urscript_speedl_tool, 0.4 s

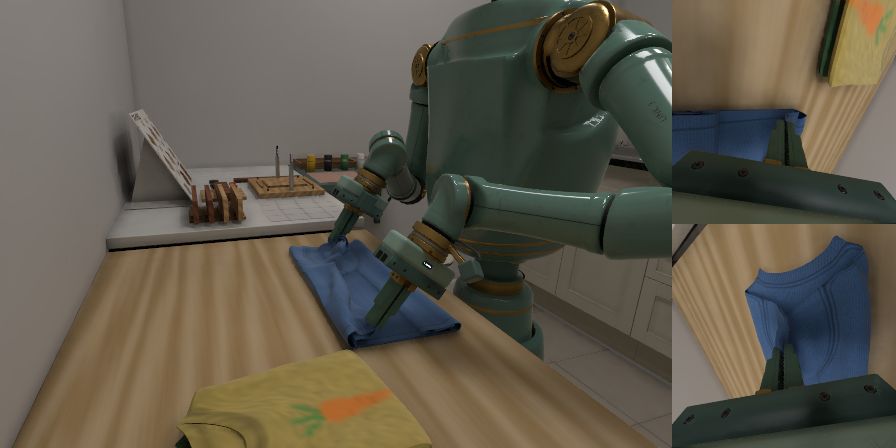R 7 287 870, -50 85 -17, 81 53 27, 4. L 65 310 559, -56 81 -19, -76 -59 -26, 2. Base. Camera 347, 0 29 96, 100 -2 0

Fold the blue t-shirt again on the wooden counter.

speedl(in_tool([0.001, 0.055, 0.017, 0.12, 0.00, 0.00]), a=5) # right
rq_move(249) # right
speedl(in_tool([0.001, -0.040, -0.007, -0.18, 0.00, 0.00]), a=5) # left
rq_move(255) # left
set_base([0.000, 0.000, 0.000])
